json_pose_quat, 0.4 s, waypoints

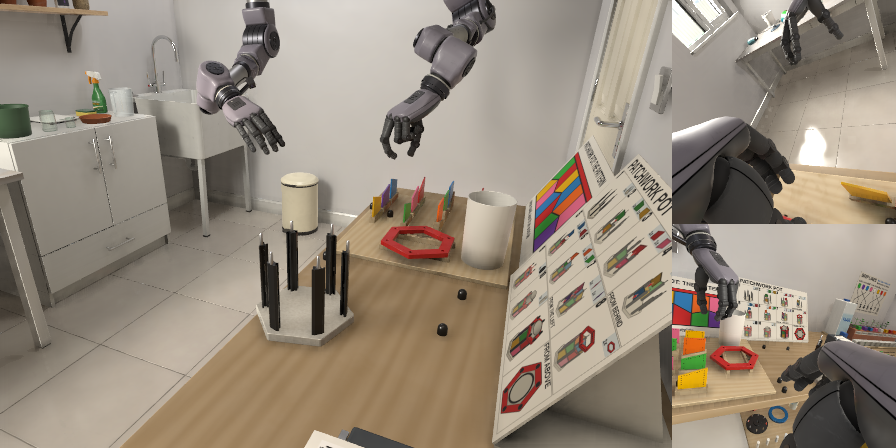R 349 12 182, -16 43 -89, 63 73 24, 96, tips 15 -12 123, 26 105 124, 5 106 125, -16 106 122, -40 102 103. L 309 329 194, 1 1 -100, -67 74 0, 32, tips 15 -23 124, 23 -70 125, 5 -70 125, -11 -40 66, -27 -38 59. Base. Camera 1264 563 426, -85 -35 -39, -38 92 2
{"right": {"position": [0.349, 0.012, 0.182], "rotation": [0.152, -0.315, -0.919, -0.184], "gripper": 0.096, "thumb": [0.015, -0.012, 0.123], "index": [0.026, 0.105, 0.124], "middle": [0.005, 0.106, 0.125], "ring": [-0.016, 0.106, 0.122], "little": [-0.040, 0.102, 0.103]}, "left": {"position": [0.309, 0.329, 0.194], "rotation": [0.004, -0.357, 0.934, 0.002], "gripper": 0.032, "thumb": [0.015, -0.023, 0.124], "index": [0.023, -0.070, 0.125], "middle": [0.005, -0.070, 0.125], "ring": [-0.011, -0.040, 0.066], "little": [-0.027, -0.038, 0.059]}, "base": [0.000, 0.000, 0.000]}

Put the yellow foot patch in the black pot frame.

{"right": {"position": [0.349, 0.012, 0.183]}, "left": {"position": [0.307, 0.294, 0.166], "rotation": [0.003, -0.147, 0.989, 0.001], "gripper": 0.031, "thumb": [0.015, -0.024, 0.124], "index": [0.022, -0.069, 0.125], "ring": [-0.011, -0.041, 0.066], "little": [-0.027, -0.037, 0.059]}}
